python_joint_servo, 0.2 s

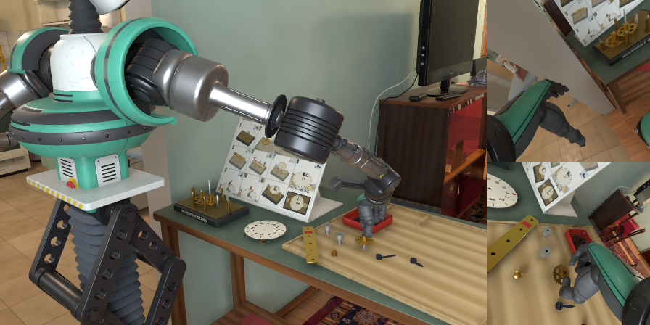R joints 45 66 -71 73 114 -33 -55, 485 -397 870, 1 0 -100, 80 60 1, 15, tips 17 26 106, 17 68 107, 6 43 74, -10 40 66, -22 39 60. L joints -57 20 37 138 45 -53 -8, 229 381 941, 0 1 -100, -100 0 0, 96, tips 15 12 123, 21 -106 124, 4 -106 125, -13 -107 122, -28 -104 102. Torso joints 397. Base. Camera -470 -890 1390, 69 66 -29, 68 -73 -5
right.servo_j([0.778, 1.150, -1.246, 1.270, 1.983, -0.579, -0.955])
right.gripper.move(0.015)
right.move_thumb(0.017, 0.026, 0.106)
right.move_index(0.017, 0.068, 0.107)
right.move_middle(0.006, 0.043, 0.074)
right.move_ring(-0.010, 0.040, 0.066)
right.move_little(-0.022, 0.039, 0.060)
left.servo_j([-0.991, 0.355, 0.642, 2.417, 0.791, -0.934, -0.138])
left.gripper.move(0.096)
left.move_thumb(0.015, 0.012, 0.123)
left.move_index(0.021, -0.106, 0.124)
left.move_middle(0.004, -0.106, 0.125)
left.move_ring(-0.013, -0.107, 0.122)
left.move_little(-0.028, -0.104, 0.102)
torso.move(0.397)
base.move(0.000, 0.000, 0.000)

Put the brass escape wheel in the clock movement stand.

right.servo_j([0.759, 1.126, -1.236, 1.235, 2.000, -0.575, -0.990])
right.move_middle(0.006, 0.043, 0.075)
right.move_ring(-0.010, 0.040, 0.065)
right.move_little(-0.021, 0.039, 0.060)
